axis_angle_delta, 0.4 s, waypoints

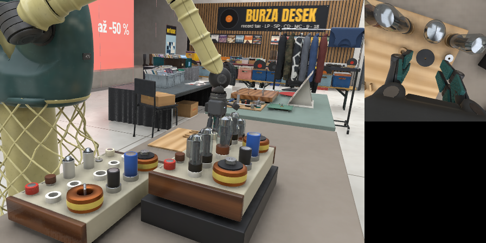R 787 -8 70, 0 0 -100, -18 -98 0, 66. Base. Camera 941 -1129 409, -25 94 -25, 96 27 4

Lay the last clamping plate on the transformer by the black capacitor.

position: 0.0 0.0 -4.6; rotation: 0.11 -0.81 -0.57 0.2
base: 0.0 0.0 0.0
